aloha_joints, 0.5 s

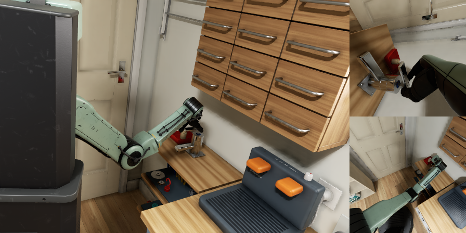R joints 55 39 78 29 -67 -89, 596 -599 146, 26 -67 -69, 94 33 3, 10, tips 19 35 148, 21 74 150, 8 54 76, -14 52 67. Torso joints 553. Base. Camera -593 -187 701, 90 -21 -38, -16 -97 16
[0.966, 0.680, 1.362, 0.504, -1.167, -1.559, 0.09, 0.019, 0.035, 0.148, 0.021, 0.074, 0.150, 0.008, 0.054, 0.076, -0.014, 0.052, 0.067, 0.553, 0.000, 0.000, 0.000]

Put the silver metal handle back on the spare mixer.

[0.967, 0.704, 1.318, 0.507, -1.189, -1.557, 0.00, 0.021, 0.053, 0.143, 0.025, 0.055, 0.144, 0.008, 0.054, 0.076, -0.014, 0.052, 0.067, 0.553, 0.000, 0.000, 0.000]
